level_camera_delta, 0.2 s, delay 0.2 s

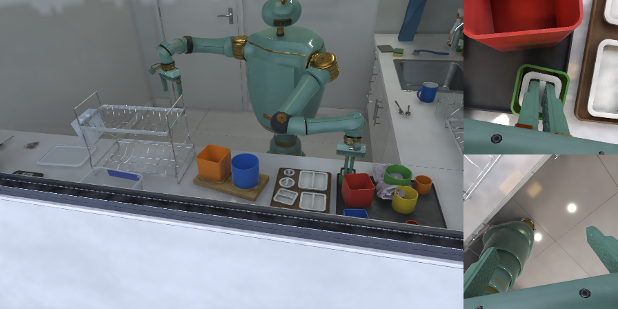R -347 733 1621, 0 100 0, -71 0 70, 110. L 418 936 1162, -10 95 -30, -95 0 33, 7. Base. Camera 994, -4 57 82, 100 7 0

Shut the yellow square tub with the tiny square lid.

R500500500 L500511499500500500493 B500500500
